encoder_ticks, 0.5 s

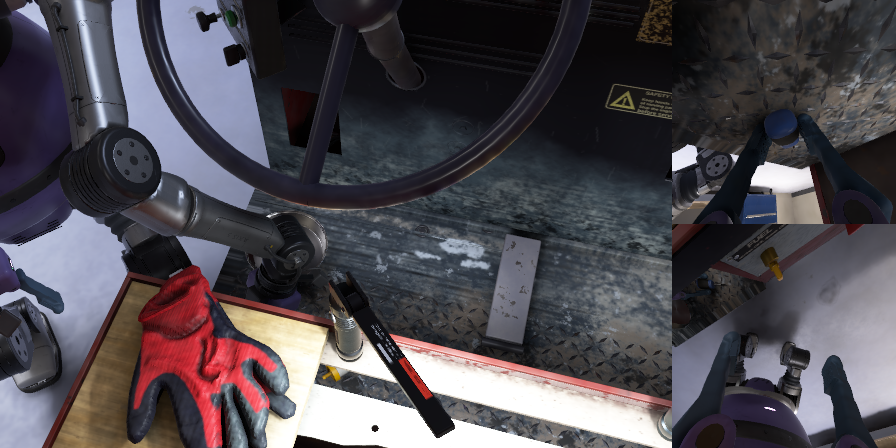R joints 77 16 -82 104 -101 98 -93, 404 -15 359, 0 0 -100, 0 -100 0, 100. L joints 69 -17 135 80 119 61 15, 412 283 24, 9 -39 -92, 98 21 0, 34. Torso joints 80. Camera 1001 179 1217, -50 22 -84, 48 87 -5
2928,2228,1120,3231,902,3158,985,100,2833,1853,3583,2955,3405,2740,2219,34,80

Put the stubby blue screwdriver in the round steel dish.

2928,2227,1120,3231,902,3159,985,100,2892,1855,3582,3078,3431,2848,2101,0,80
